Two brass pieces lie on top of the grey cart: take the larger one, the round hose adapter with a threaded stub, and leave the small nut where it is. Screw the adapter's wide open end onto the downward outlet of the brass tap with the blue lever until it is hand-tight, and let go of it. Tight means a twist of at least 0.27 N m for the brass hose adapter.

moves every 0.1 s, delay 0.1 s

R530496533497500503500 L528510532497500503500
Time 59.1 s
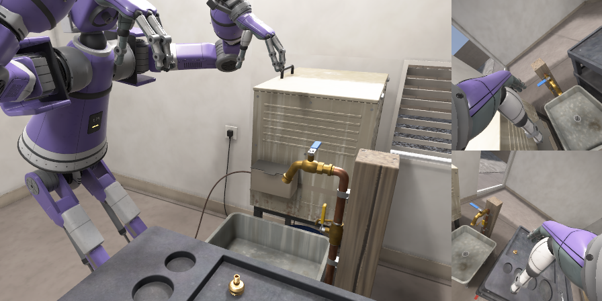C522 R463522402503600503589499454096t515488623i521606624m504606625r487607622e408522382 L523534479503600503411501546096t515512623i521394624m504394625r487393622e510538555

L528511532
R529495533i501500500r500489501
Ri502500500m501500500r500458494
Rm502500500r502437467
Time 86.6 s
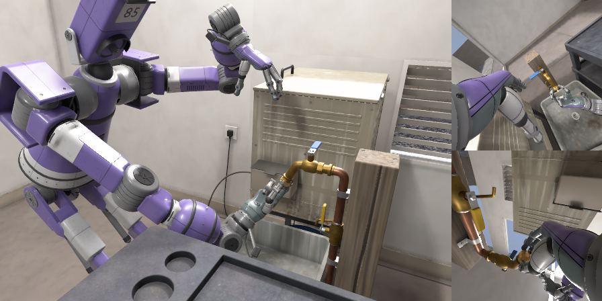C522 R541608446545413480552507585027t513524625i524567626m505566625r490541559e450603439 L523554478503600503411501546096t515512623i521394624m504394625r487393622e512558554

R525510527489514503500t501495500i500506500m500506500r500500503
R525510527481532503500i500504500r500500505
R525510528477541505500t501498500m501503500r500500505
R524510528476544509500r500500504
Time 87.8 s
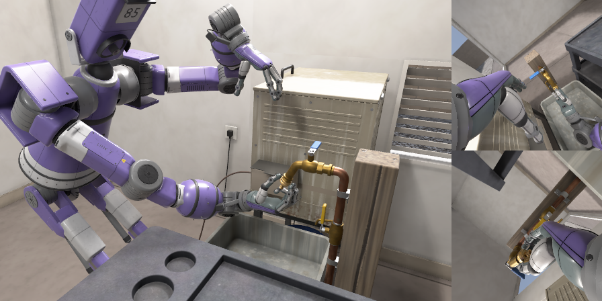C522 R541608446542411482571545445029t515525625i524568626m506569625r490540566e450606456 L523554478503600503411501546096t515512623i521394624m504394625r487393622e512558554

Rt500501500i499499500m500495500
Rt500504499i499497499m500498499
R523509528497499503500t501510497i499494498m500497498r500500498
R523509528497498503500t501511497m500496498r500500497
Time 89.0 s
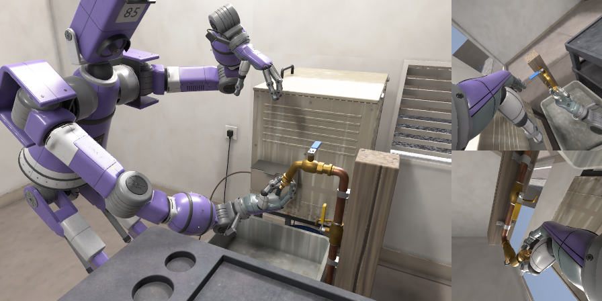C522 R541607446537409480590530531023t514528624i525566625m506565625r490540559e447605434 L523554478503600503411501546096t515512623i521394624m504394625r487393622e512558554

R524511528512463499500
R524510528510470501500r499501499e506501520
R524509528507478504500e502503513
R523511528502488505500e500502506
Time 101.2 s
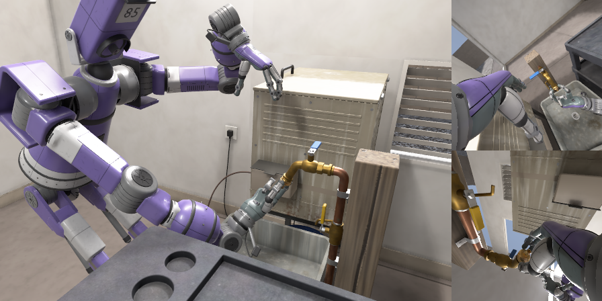C522 R541607446545413480551507585030t515525624i524570626m506569625r490540559e450603436 L523554478503600503411501546096t515512623i521394624m504394625r487393622e512558554

R525510527477540505500r500500505
R525511528476544509500r500500504
R524510527476545511500
R524509528476546512500e497511522
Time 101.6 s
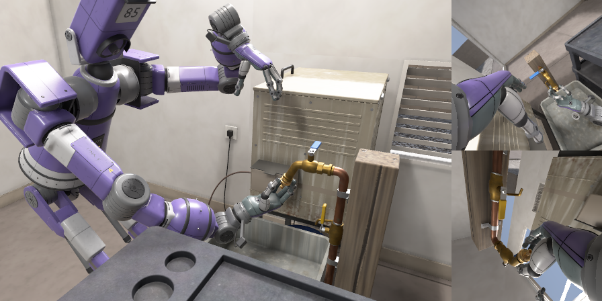C522 R541607446538410480582523553038t515520624i524573626m506573625r490540564e445607433 L523554478503600503411501546096t515512623i521394624m504394625r487393622e512558554

R524510528476546514500r500500501e510500530
R524511528476546515500e517492540
R523510527478541515500t500504500i500494500m500495500e518488544
R522508528481533514500e514488540
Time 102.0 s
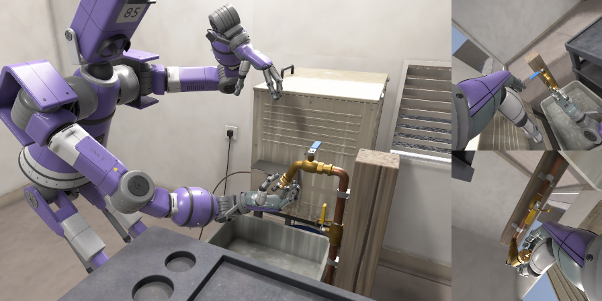C522 R541607446538410481586542472038t515520624i524573626m506573625r490540566e447609445 L523554478503600503411501546096t515512623i521394624m504394625r487393622e512558554

R522507528486523512500t500504500i500494500m500495500e510490531
R523508527492512508500t500503501i499499500m500495500e505494517
Rt500503501m501500500e503498507
R524509527496500503500t500504500
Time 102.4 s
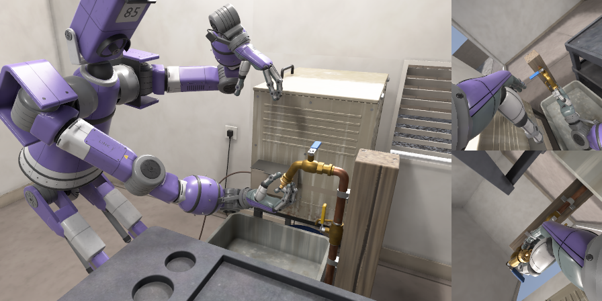C522 R541607446544412481564545438029t515525624i524568626m506568626r490540566e451605458 L523554478503600503411501546096t515512623i521394624m504394625r487393622e512558554

Rt500506500
R524509528497498503500t500506500
R524510528501491499500t500503499i500497499m499497499
R525510527508475493500t500507497i500493498m499494498r500500498
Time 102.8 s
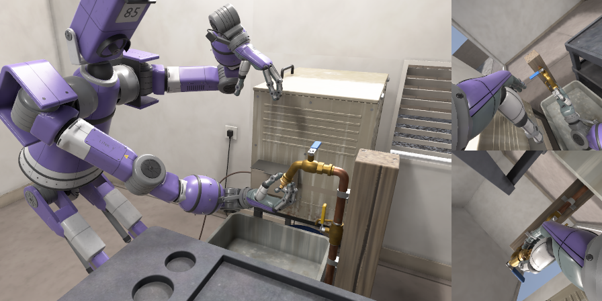C522 R541607446543412481565545438026t515528625i523569626m507570626r490540566e451605457 L523554478503600503411501546096t515512623i521394624m504394625r487393622e512558554

R526510528514462490500t501512496i499491498m499492498r500500497
R524511528517454491500t502514496m500493498r500500497
R523511528517451492500r500500497
R523511528516452494500i499492498r500500497
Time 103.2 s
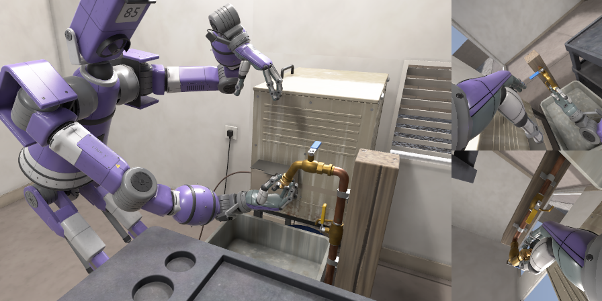C522 R541606446537409479591540489022t515529624i524567625m506566625r490540563e447607440 L523554478503600503411501546096t515512623i521394624m504394625r487393622e512558554

R524511528515454495500r500500497
R524511528515456497500r500501497
R524511529514459498500
R523511529510468501500r500501497
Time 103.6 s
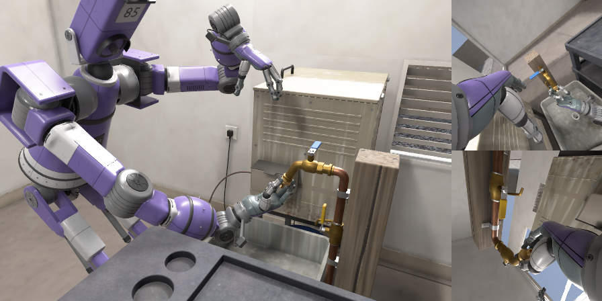C522 R541606445539410479578520560022t515529624i524567625m506566625r490540559e449603432 L523554478503600503411501546096t515512623i521394624m504394625r487393622e512558554

R523511530506479504500e501502507
R523511529502489505500e498504502
R523511529498496504500t503514496i498493498m500497499r500501499
hold
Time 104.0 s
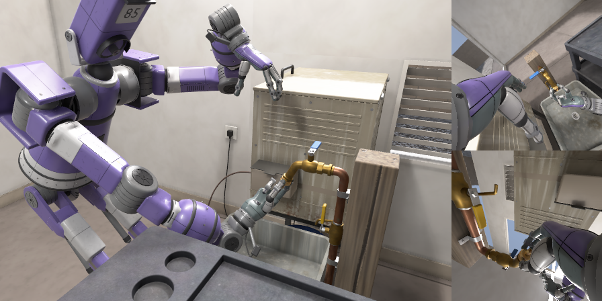C522 R541606445545413480553508585022t514528624i524566625m506565625r490541557e450602435 L522554478503600503411501546096t515512623i521394624m504394625r487393622e512559554

hold
R524509527
hold
R524510528
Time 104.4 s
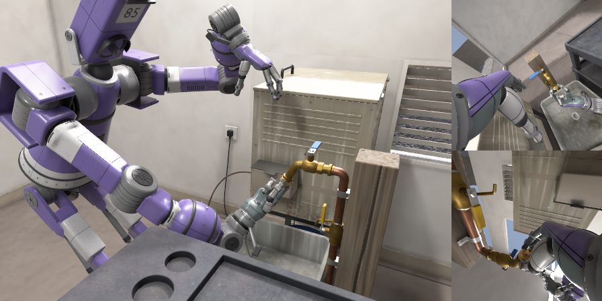C522 R541606445545413480552508585022t515529624i524567625m506566625r490542556e450602435 L523554478503600503411501546096t515512623i521394624m504394625r487393622e512558554

hold
hold
R524510528497499503500t502511497i499494498m500497499r500501500
Rt501504500i500498500m500499500r500501500
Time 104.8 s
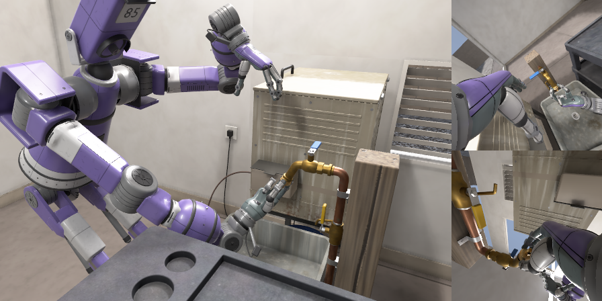C522 R541606445545413480552507585022t515529624i524567625m506566625r490542556e450602435 L523554478503600503411501546096t515512623i521394624m504394625r487393622e512558554

Rt500499500i500501500m500501500r500499500
R524510528t500499500i500501500m500502500r500499500
R524510528496500504500t500499500i500502500m500502500
R524510528494504504500t500498500i500502500m500503500
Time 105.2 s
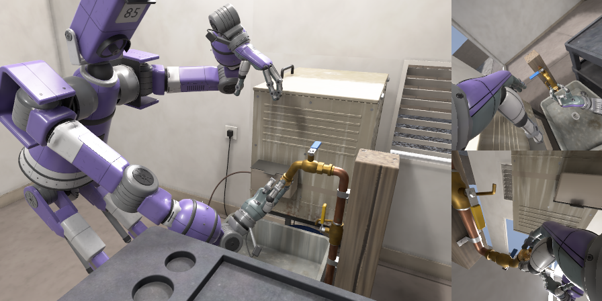C522 R541606445545413480552507585025t515527625i524568626m506567625r490542556e450602436 L523554478503600503411501546096t515512623i521394624m504394625r487393622e512558554

R525510528487519503500t500495500i500505500m500505500r500500502e491507490
R525510529479534503500t500494499i500504500r500499505e487512493
R524510528476542506500t500496500r500498506e485515496
R524510528476543510500r500499506e486516503
